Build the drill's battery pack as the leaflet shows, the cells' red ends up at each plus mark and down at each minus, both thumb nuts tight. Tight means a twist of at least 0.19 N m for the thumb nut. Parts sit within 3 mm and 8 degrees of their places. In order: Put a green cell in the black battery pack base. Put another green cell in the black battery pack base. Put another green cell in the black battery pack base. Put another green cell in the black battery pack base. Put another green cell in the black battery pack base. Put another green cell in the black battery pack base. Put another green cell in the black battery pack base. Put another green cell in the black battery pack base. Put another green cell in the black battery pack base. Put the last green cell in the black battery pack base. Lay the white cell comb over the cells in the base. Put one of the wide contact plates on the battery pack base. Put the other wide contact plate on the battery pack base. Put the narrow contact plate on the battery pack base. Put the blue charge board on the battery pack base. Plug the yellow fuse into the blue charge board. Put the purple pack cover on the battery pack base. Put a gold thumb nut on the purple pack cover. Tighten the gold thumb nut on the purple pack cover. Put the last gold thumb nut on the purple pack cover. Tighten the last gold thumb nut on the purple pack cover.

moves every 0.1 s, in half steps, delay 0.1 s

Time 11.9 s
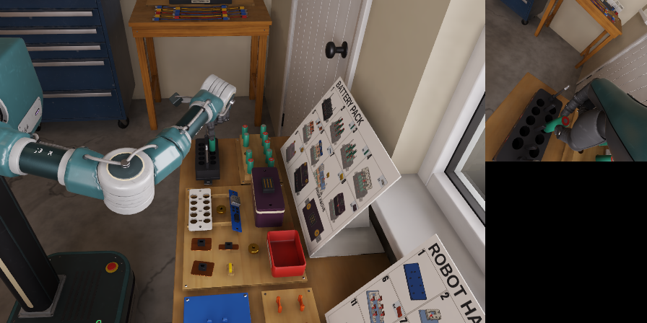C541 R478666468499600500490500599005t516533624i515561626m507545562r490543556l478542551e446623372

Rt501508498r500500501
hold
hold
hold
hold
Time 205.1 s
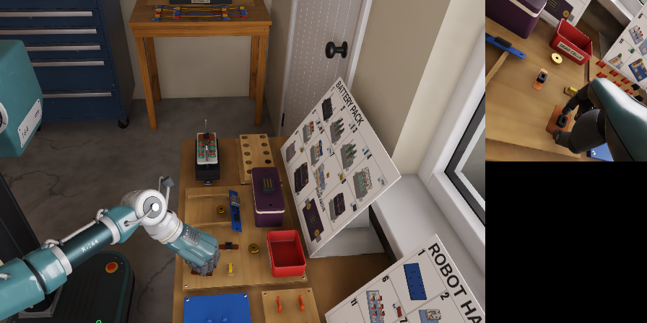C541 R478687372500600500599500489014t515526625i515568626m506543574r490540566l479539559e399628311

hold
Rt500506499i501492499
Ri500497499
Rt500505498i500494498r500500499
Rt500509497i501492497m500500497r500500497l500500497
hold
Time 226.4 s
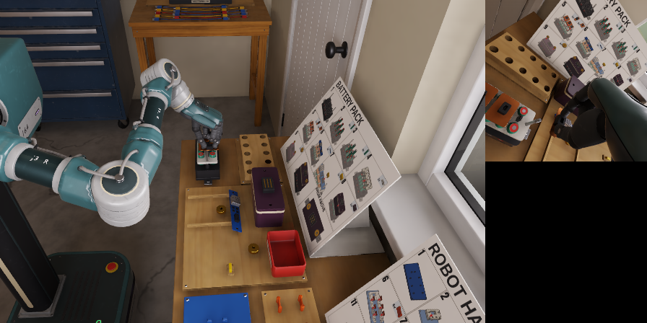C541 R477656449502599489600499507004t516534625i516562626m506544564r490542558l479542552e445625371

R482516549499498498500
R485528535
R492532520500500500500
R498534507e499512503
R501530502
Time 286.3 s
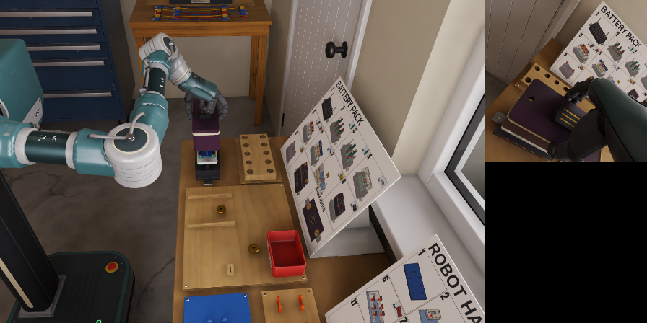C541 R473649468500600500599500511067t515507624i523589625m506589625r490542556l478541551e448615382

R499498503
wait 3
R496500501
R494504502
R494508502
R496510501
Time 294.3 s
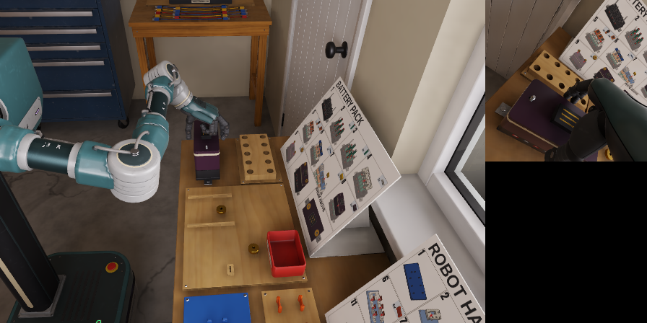C541 R473665468500600499599500510085t515497624i524596625m507596625r490541566l478540559e447624382

R497470503r500499500
R498464501l501499500
R502460493500500500500
R504462488
R502472487
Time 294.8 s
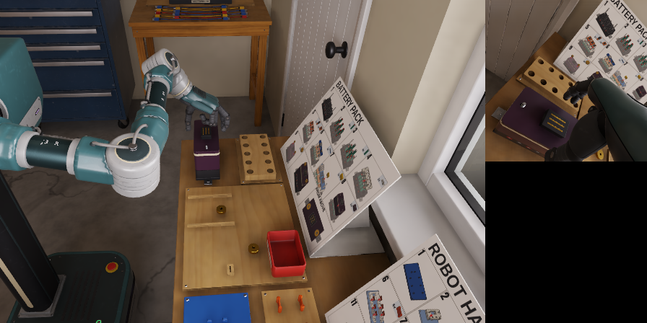C541 R474656466500600500599500510085t516497624i524596625m507596625r490540566l479539559e448620381

R501482491503500501500
R501490496
R499496498
hold
hold
hold
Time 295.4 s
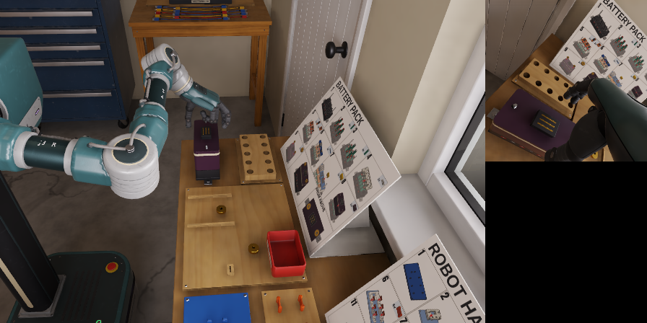C541 R475653465499600501599500510085t516497624i524596625m507596625r490540566l479539559e448619379

Ri499501500m499494499
Rt499497500i496505500m498473492
Rt499493499i493507499m499453471
Rt500492499i493507498m500456455
hold
hold
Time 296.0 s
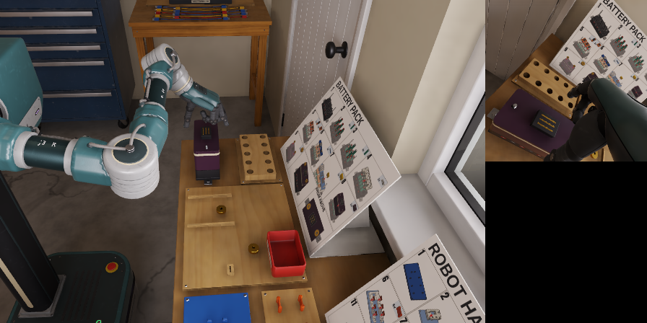C541 R475653465499600501599500510071t515488623i516605624m506545584r490540566l479539559e448619379

Ri499501500m500498493
Rm501500495
hold
hold
R500500489t500503501i500496501
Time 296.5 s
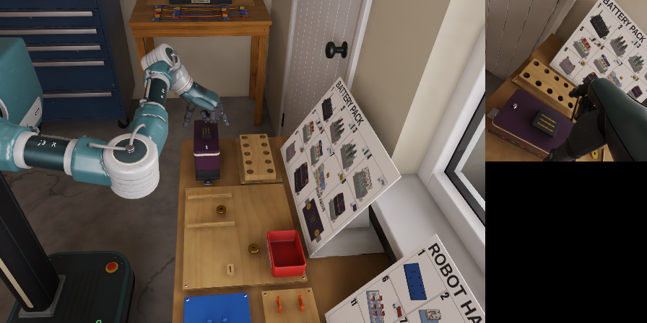C541 R475653465499600501599500510072t515488623i515606624m506544575r490540566l479539559e448619379

R504500475t500509501i500491501
R507500459t500511501i500489501e496496459
R511502447t500512500i500487500
R516502433t500511500i500486501
R516504422t500512500i500486500
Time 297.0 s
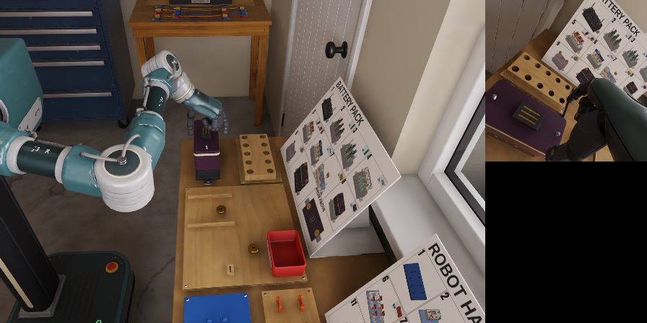C541 R478654452500600501599500510049t515503624i515589625m507544575r490540566l479539559e446619367

R517504417t500514500i500487500
R518504419t500513500i500489500e473498425
R518508421t500511500i500495500
R518514421t500507500i500495500
R518528426t500501500i500496500m500500499
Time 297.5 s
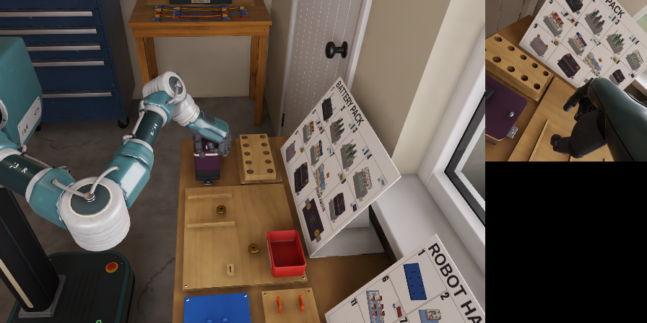C541 R483656429499600501599500510024t515520624i515574625m507544575r490540566l479539559e438620346

R517542436i500498500
R514560450t500501500i500498500
R511572464t500509499i500493499m500500499r500501498l500501499e475526473
R505574479t500502500i500498500m500500501r500501500l500501500
R504566488i500502500
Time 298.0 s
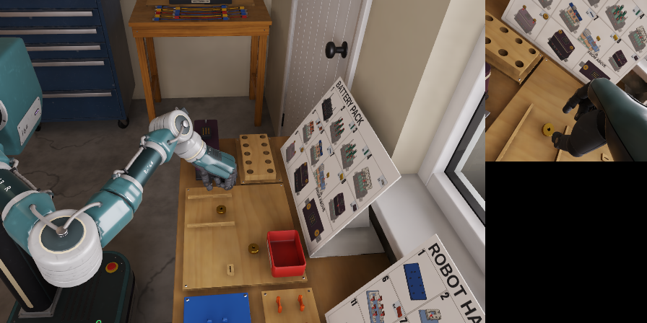C541 R487673417499600501599501511016t515525624i515568625m507544573r490540565l479539559e430627337

R502556493r500500501l500500501
R499542498
R498526501
R499512503
R498506501
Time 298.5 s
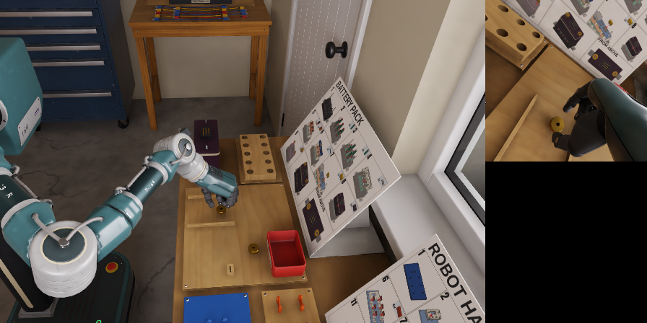C541 R487683416499600501599500510021t515522624i515572625m507544575r490541566l479539560e428632336

hold
R498498501
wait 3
R496502501
R496506501
R496510499
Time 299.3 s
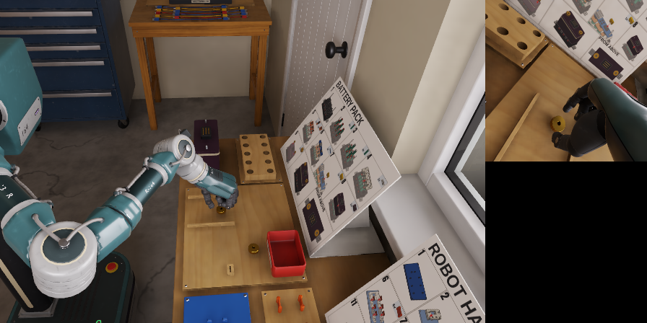C541 R487684415499600501599501510021t515522624i515572625m507544575r490541566l479539560e428632336

R497510499
R498510501
R498508501
R499506503
R498504501
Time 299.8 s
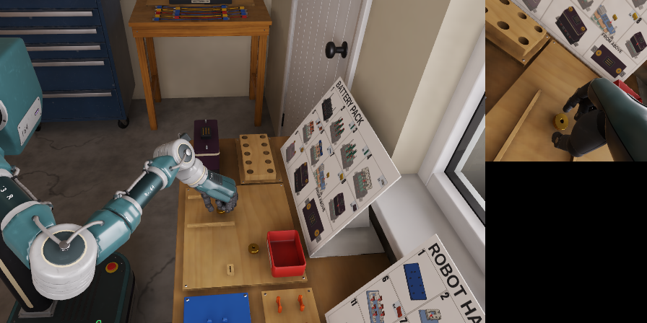C541 R487686415499600501599500510021t515522624i515572625m507544575r490541566l479539560e428633336

R497504503
hold
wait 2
Rt500506500i500496500
hold
Rt500506500i500496500
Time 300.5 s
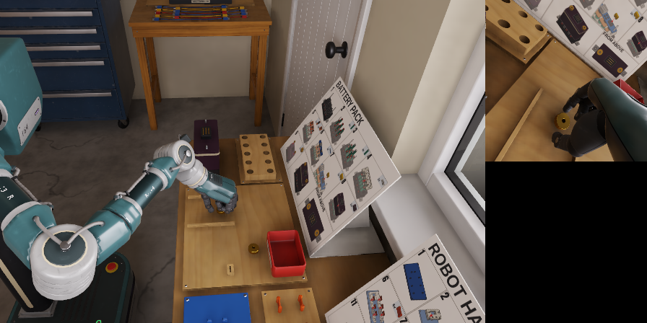C541 R487687415499600501599500510018t515524625i515571625m507544575r490541566l479539560e428634336

Rt500505500i500495500
Rt500504500
Rt500504500i500495500
Rt500502499i500498499
Rt500506498i500494498m500500498r500500498l500500499
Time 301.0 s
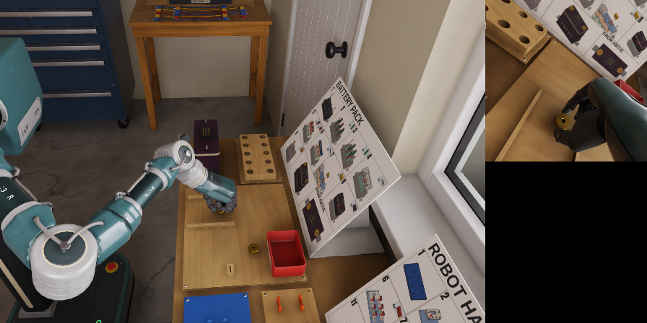C541 R487687415499600501599500510011t515529625i515566626m507544575r490541566l479539560e428634336

Rt500508497i501492497m500500497r500500497l500500497
Ri501492498l501500497
Rm500500497r500500497
Rm500500497r500500497l501501498
Rm500500497l500500498
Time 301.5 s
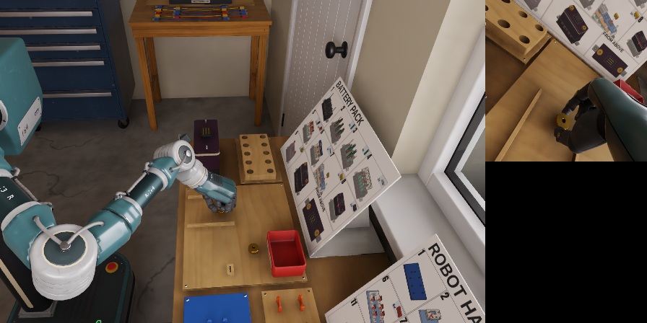C541 R487687415499600501599500510010t515530624i515565625m507544571r490540563l479539557e428634336

Rm500500497r500500497l500500498
Rm500500497l500500498
hold
R498496501m500500497r500501497l500501498e504492499
R498490501
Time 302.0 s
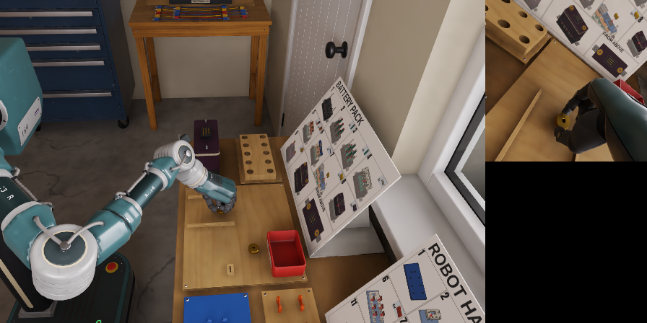C541 R487687415499600501599501510010t515530624i515565625m507544567r490540559l479540554e428634336

R498486501m500500497l500501498
R498486501
R498484501m500501498r500501499l500501499
R498484501
R498488501
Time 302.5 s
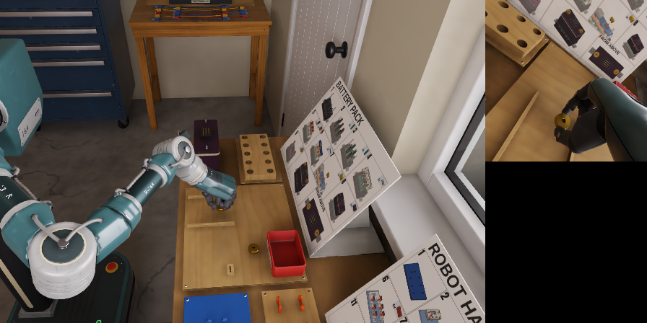C541 R487683415500600501599500510010t515530624i515565625m507545563r490542556l478542551e428631336

R498492501r499501499
R499492503
hold
hold
hold
R497494503
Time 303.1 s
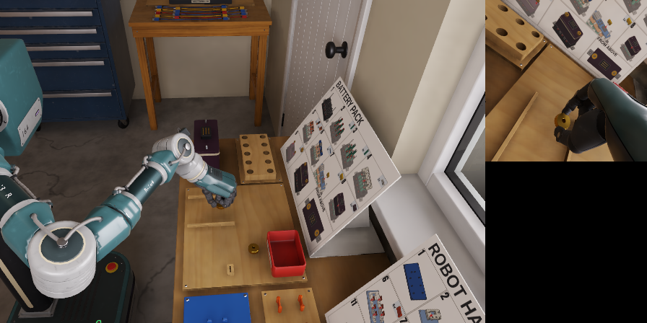C541 R487682415499600501599500510010t515530624i515565625m507545563r490543556l478542551e428631336

R496486508
R495480510
R496476512
R495470515
R495462517
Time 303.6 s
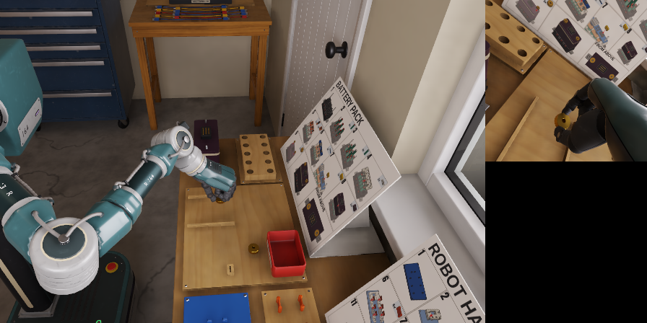C541 R486677417499600501599500510010t515530624i515565625m507545563r490543556l478542551e430629337

R494454519
R494448524
R491442529498500501500e520470520
R489438534
R485444541
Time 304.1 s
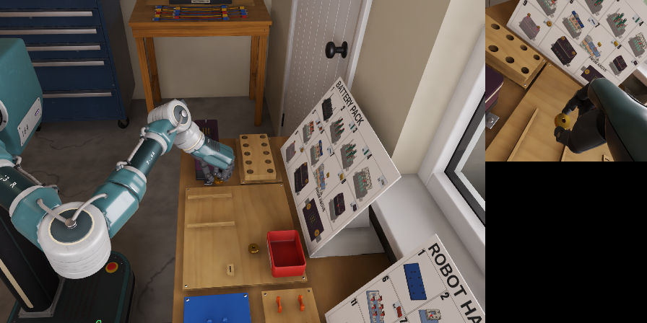C541 R485662424499600500599501510010t515530624i515565625m507545563r490543556l478542551e435623342

R483452547
R479462554499500498500
R477472561
R477486566
R476494564e522494554
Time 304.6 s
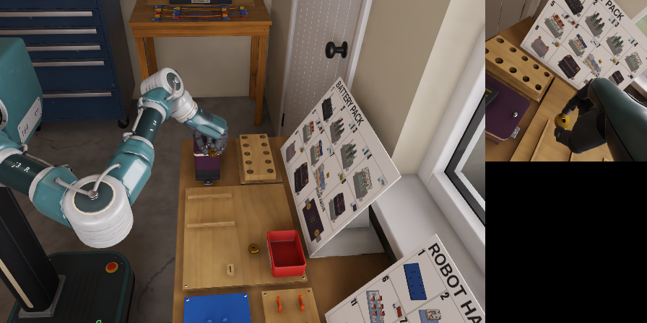C541 R480653439500600500599500510010t515530624i515565625m507545563r490543556l478542551e442620355

R477498555
R481500547499500498500
R483506540
R486510533
R492516520
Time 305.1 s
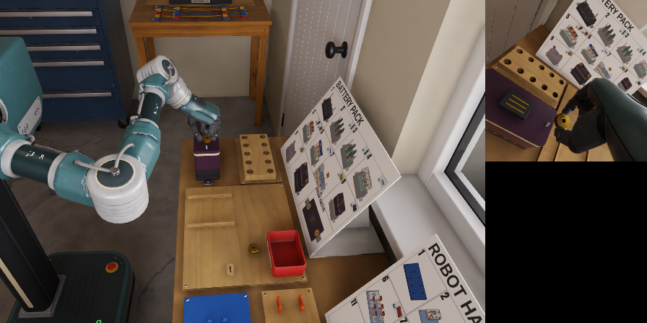C541 R475654450501600500599499510010t515530624i515565625m507545563r490543556l478542551e445619365

R495518510
R497516503
R499510503
R498506501
hold
